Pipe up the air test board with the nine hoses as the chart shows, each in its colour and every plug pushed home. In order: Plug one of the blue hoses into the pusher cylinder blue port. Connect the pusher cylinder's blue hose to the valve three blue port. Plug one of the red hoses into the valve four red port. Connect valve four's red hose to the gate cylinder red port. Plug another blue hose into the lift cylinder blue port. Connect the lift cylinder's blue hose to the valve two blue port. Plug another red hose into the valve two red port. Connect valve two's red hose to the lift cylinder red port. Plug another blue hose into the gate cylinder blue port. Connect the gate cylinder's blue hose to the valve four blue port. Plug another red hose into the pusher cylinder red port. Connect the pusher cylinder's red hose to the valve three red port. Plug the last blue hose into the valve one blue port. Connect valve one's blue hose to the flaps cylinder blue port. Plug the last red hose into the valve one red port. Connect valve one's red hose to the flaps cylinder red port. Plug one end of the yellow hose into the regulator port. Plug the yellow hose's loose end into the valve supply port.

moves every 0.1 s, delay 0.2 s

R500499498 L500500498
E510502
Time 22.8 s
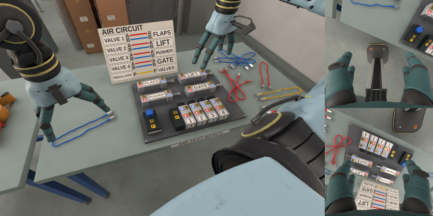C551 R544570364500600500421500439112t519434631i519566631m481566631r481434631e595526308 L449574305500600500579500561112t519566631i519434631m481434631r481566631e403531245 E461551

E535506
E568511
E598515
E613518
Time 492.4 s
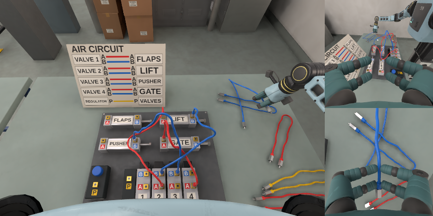C558 R610635346490598519594503534003t519491609i519510609m481511607r481489607e617579259 L397564308594534508509499400025t519521609i519479609m481479609r481521609e375570237 E500557

R497430510513500505500
R497430510513500505500t500510492
R497431510514500505500e507482497
R497431510514501505500e506483498
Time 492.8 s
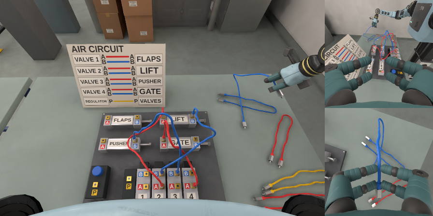C558 R609611350485593532594503534003t519491609i519510609m481511607r481489607e621572257 L397564308594534508509499400025t519521609i519479609m481479609r481521609e375570237 E500557

R497431509515501505500
R498431508515501505500
R498431507516501505500
R499430506517501505500
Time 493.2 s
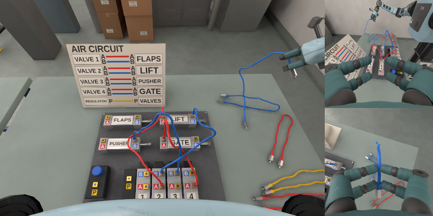C558 R608587354481586548594502534003t519491609i519510609m481511607r481489607e623566256 L397563308594534508509499400025t519521609i519479609m481479609r481521609e375570237 E500557

R499431505518501505500
R499431505518501505500
R499431504518501506500
R499432504519501506500
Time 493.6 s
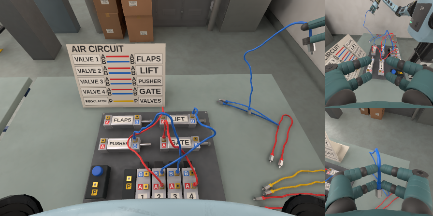C558 R607563357477573564594501533003t519491609i519510609m481511607r481489607e624562256 L397563308594534508509499400025t519521609i519479609m481479609r481521609e375570238 E500557

R499437503518500506500
R499446501516500505500
R500464500511500504500
hold
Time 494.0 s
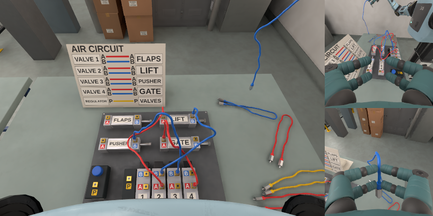C558 R607540359474557578595500532003t519491609i519510609m481511607r481489607e623560259 L397563308594534508509499400025t519521609i519479609m481479609r481521609e375570238 E500557

hold
hold
R500499499501500500500
hold
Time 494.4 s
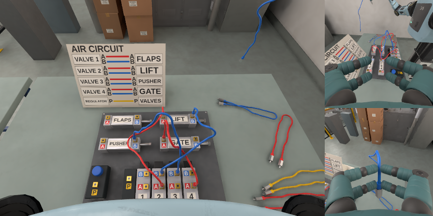C558 R607533359472551582595500532003t519491609i519510609m481511607r481489607e623559260 L397563308594534508509499400025t519521609i519479609m481479609r481521609e375570238 E500557

R500499498
hold
hold
hold
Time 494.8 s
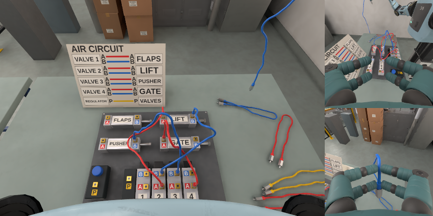C558 R607533359472550582595500532003t519491609i519510609m481511607r481489607e623560260 L397563308594534508509499400025t519521609i519479609m481479609r481521609e375570238 E500557

hold
hold
hold
hold
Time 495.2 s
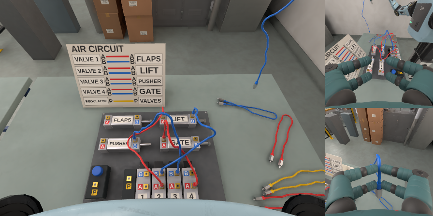C558 R607533359472550582595500532003t519491609i519510609m481511607r481489607e623560260 L397563308594534508509499400025t519521609i519479609m481479609r481521609e375570238 E500557

hold
hold
hold
hold
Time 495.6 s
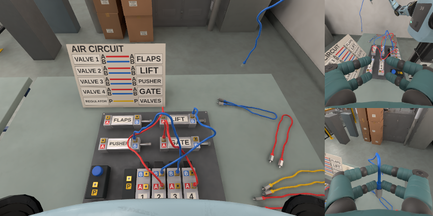C558 R607533359472550582595500532003t519491609i519510609m481511607r481489607e623560260 L397563308594534508509499400025t519521609i519479609m481479609r481521609e375570238 E500557

hold
hold
hold
hold
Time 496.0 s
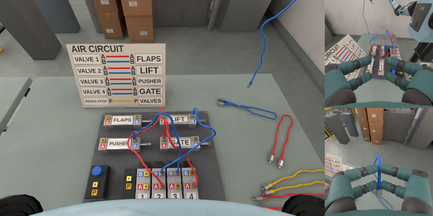C558 R607533359472550582595500532003t519491609i519510609m481511607r481489607e623560260 L397563308594534508509499400025t519521609i519479609m481479609r481521609e375570238 E500557

hold
hold
hold
hold
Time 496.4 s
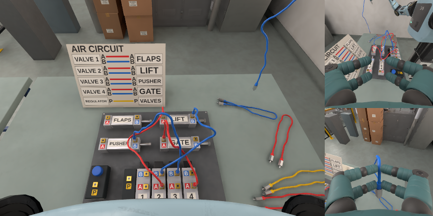C558 R607533359472550582595500532003t519491609i519510609m481511607r481489607e623560260 L397563308594534508509499400025t519521609i519479609m481479609r481521609e375570238 E500557

hold
hold
hold
hold
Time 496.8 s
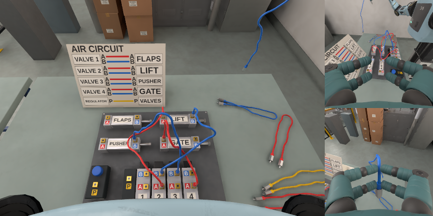C558 R607533359472550582595500532003t519491609i519510609m481511607r481489607e623560260 L397563308594534508509499400025t519521609i519479609m481479609r481521609e375570238 E500557

hold
hold
hold
hold
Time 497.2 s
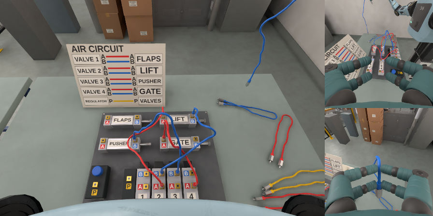C558 R607533359472550582595500532003t519491609i519510609m481511607r481489607e623560260 L397563308594534508509499400025t519521609i519479609m481479609r481521609e375570238 E500557

hold
hold
hold
hold
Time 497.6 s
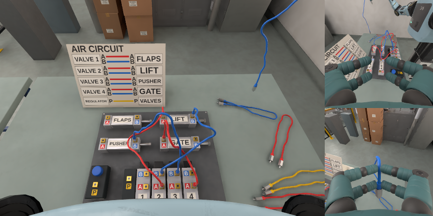C558 R607533359472550582595500532003t519491609i519510609m481511607r481489607e623560260 L397563308594534508509499400025t519521609i519479609m481479609r481521609e375570238 E500557

hold
hold
hold
hold
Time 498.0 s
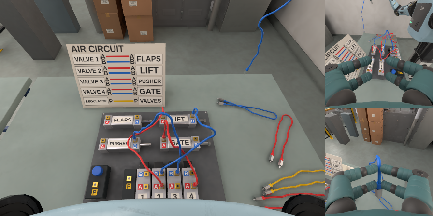C558 R607533359472550582595500532003t519491609i519510609m481511607r481489607e623560260 L397563308594534508509499400025t519521609i519479609m481479609r481521609e375570238 E500557

hold
hold
hold
hold
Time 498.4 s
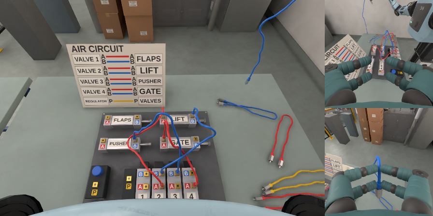C558 R607533359472550582595500532003t519491609i519510609m481511607r481489607e623560260 L397563308594534508509499400025t519521609i519479609m481479609r481521609e375570238 E500557

hold
hold
hold
hold
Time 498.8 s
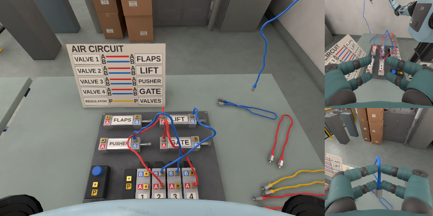C558 R607533359472550582595500532003t519491609i519510609m481511607r481489607e623560260 L397563308594534508509499400025t519521609i519479609m481479609r481521609e375570238 E500557

hold
hold
hold
hold
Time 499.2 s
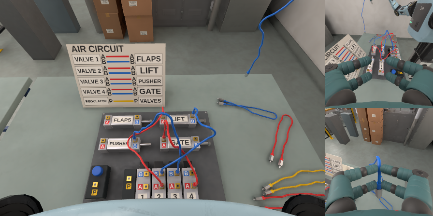C558 R607533359472550582595500532003t519491609i519510609m481511607r481489607e623560260 L397563308594534508509499400025t519521609i519479609m481479609r481521609e375570238 E500557

hold
hold
hold
hold
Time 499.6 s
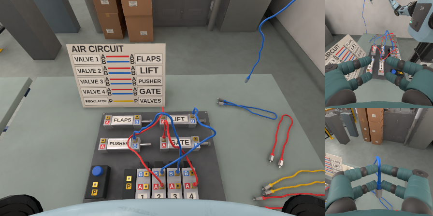C558 R607533359472550582595500532003t519491609i519510609m481511607r481489607e623560260 L397563308594534508509499400025t519521609i519479609m481479609r481521609e375570238 E500557

hold
hold
hold
hold
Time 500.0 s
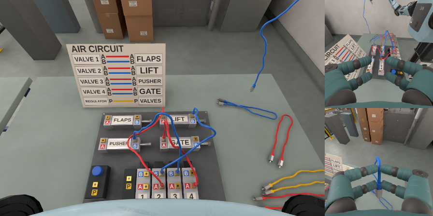C558 R607533359472550582595500532003t519492609i519510609m481511607r481489607e623560260 L397563308594534508509499400025t519521609i519479609m481479609r481521609e375570238 E500557

hold
hold
hold
hold
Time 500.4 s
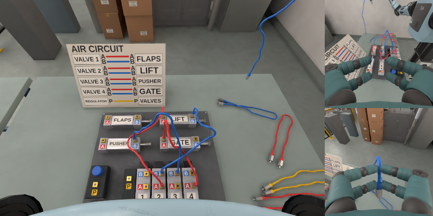C558 R607533359472550582595500532003t519492609i519510609m481511607r481489607e623560260 L397563308594534508509499400025t519521609i519479609m481479609r481521609e375570238 E500557

hold
hold
hold
hold
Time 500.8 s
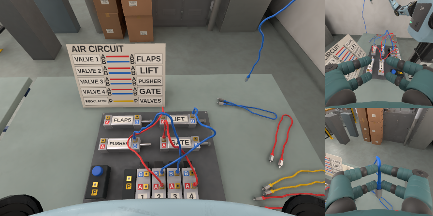C558 R607533359472550582595500532003t519492609i519510609m481511607r481489607e623560260 L397563308594534508509499400025t519521609i519479609m481479609r481521609e375570238 E500557

hold
hold
hold
B498500500
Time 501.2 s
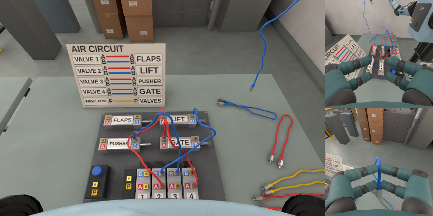C558 R607533359472550582595500532003t519492609i519510609m481511607r481489607e623560260 L397563308594534508509499400025t519521609i519479609m481479609r481521609e375570238 E500557

B489499500
B474497500
B460496500
B452495500
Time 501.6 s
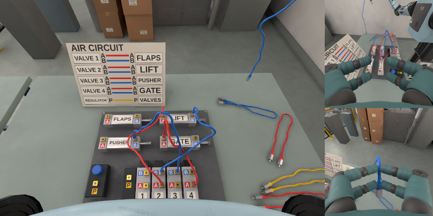C558 R607533359472551582595500532003t519492609i519510609m481511607r481489607e623559259 L397564307594534508509499400025t519521609i519479609m481479609r481521609e375570237 E500557

B452495500
B461495500
B476497500
hold
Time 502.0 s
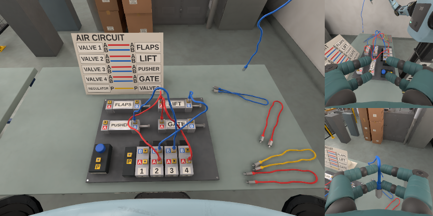C557 R607532359472549582595500532003t519492609i519510609m481511607r481489607e623560264 L397563308594534509509500400025t519521609i519479609m481479609r481521609e375571242 E500557

hold
hold
hold
hold
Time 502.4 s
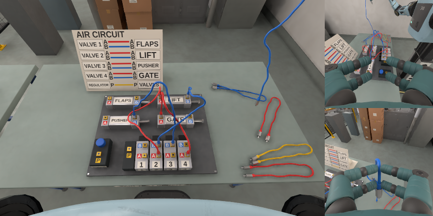C558 R607533360472550582595500532003t519492609i519510609m481511607r481489607e622560260 L397564308594534508509499400025t519521609i519479609m481479609r481521609e375569237 E500557

hold
hold
hold
hold
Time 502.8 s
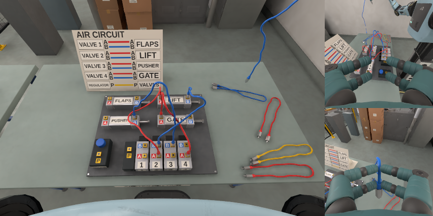C558 R607533359472550582595500532003t519492609i519510609m481511607r481489607e623560261 L397563308594534508509500400025t519521609i519479609m481479609r481521609e375570238 E500557

hold
hold
hold
hold
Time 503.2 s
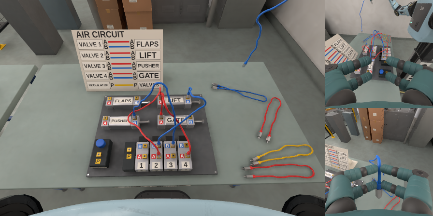C558 R607533359472550582595500532003t519492609i519510609m481511607r481489607e623560260 L397564308594534508509499400025t519521609i519479609m481479609r481521609e375570237 E500557

hold
hold
hold
hold
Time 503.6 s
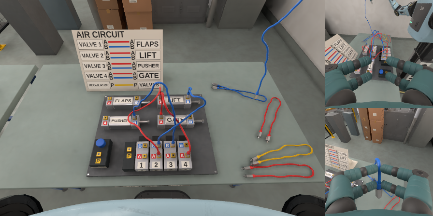C558 R607533359472550582595500532003t519492609i519510609m481511607r481489607e623560260 L397563308594534508509499400025t519521609i519479609m481479609r481521609e375570238 E500557

hold
R511504485499498500500
R520509472498496501500
R525520461497493501500e507513468
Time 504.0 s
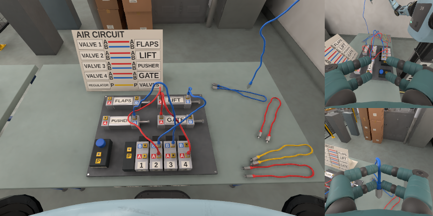C558 R607533359472550582595500532003t519492609i519510609m481511607r481489607e623560260 L397563308594534508509499400025t519521609i519479609m481479609r481521609e375570238 E500557

R524533459497491502500e498534478
R519548464497490502500
R512559472498491503500
R504564480499492504500
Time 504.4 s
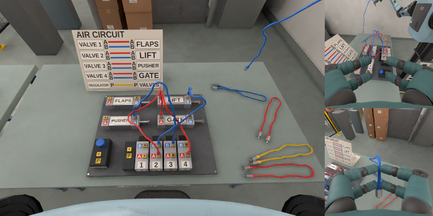C558 R614541347465551578592502540003t519492609i519510609m481511607r481489607e624564252 L397563308594534508509499400025t519521609i519479609m481479609r481521609e375570238 E500557

R497566484501493504500
R490566487504494505500
R484565489506495505500
R477563491507495505500
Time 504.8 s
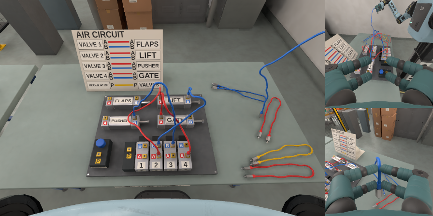C558 R615563340455548575588506548003t519492609i519510609m481511607r481489607e617584247 L397563308594534508509499400025t519521609i519479609m481479609r481521609e375570238 E500557

R470560492508496505500
R462555492509496505500
R456550491510497505500
R452544492511497505500
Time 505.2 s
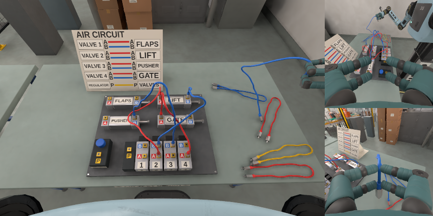C558 R607584338449538577584506553003t519492609i519510609m481511607r481489607e604601241 L397563308594534508509499400025t519521609i519479609m481479609r481521609e375570238 E500557

R448541493511498506500
R446537495511499506500
R444535497511500506500
R443532500511501506500
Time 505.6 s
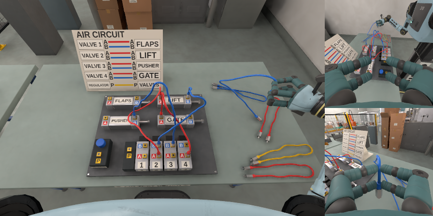C558 R590600336445525580583504556003t519492609i519510609m481511607r481489607e586612232 L397564308594534508509499400025t519521609i519479609m481479609r481521609e375570238 E500557

R442531503510503505500
R441529506509505504500
R441528507508506504500
R441529507506508502500e453495486
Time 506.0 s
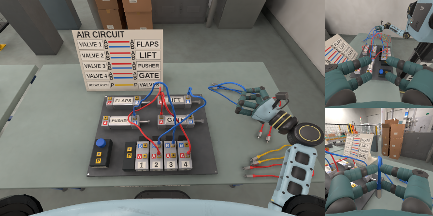C558 R570611337446511583584502554003t519492609i519510609m481511607r481489607e566617225 L397564308594534508509499400025t519521609i519479609m481479609r481521609e376570238 E500557

R441530505504508501500e470493481
R442532501502507500500e487492478
R444532497500505499500e499494479
R451528494499503499500e503496485
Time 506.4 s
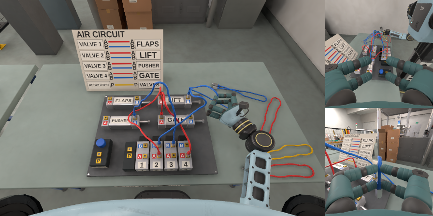C558 R549621340454504588589500546003t519492609i519510609m481511607r481489607e550615221 L397564308594534508509499400025t519521609i519479609m481479609r481521609e376570238 E500557

R460521495e498497491
R475512496e496498496
R488506498e497499499
hold
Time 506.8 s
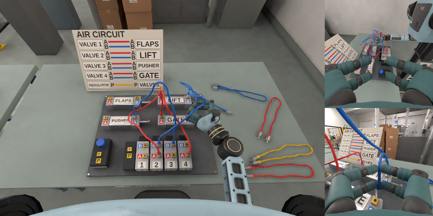C558 R533630340457505590590500543002t519492609i519510609m481511607r481489607e549614215 L397564308594534508509499400025t519521609i519479609m481479609r481521609e376570238 E500557

hold
hold
hold
hold
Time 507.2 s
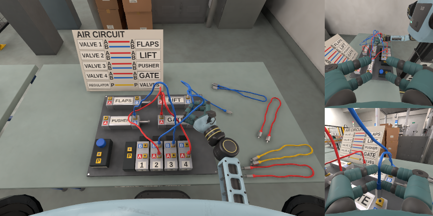C558 R531631340457505590590500543003t519492609i519510609m481511607r481489607e548613215 L397564308594534508509499400025t519521609i519479609m481479609r481521609e376570238 E500557

hold
R502499499
hold
hold
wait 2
